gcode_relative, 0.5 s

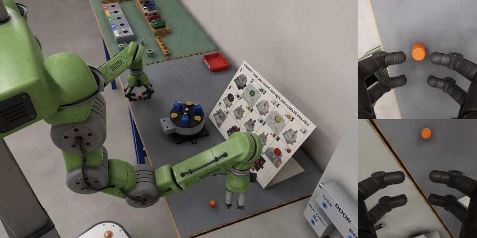R 424 -398 100, 0 0 -100, 76 65 0, 29, tips 18 -23 130, 18 23 131, -18 23 131, -18 -22 130. L 530 288 19, 0 0 -100, 90 -44 0, 28, tips 19 22 130, 18 -22 130, -18 -22 130, -18 22 131. Base. Camera -75 -721 1012, 46 55 -70, 76 -65 -1

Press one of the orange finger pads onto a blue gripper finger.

T1 G91 G1 X0.0 Y0.0 Z0.0 A0.0 B0.0 C0.0 S29.0
T2 G91 G1 X0.7 Y0.7 Z-7.9 A0.0 B0.1 C-0.2 S28.7
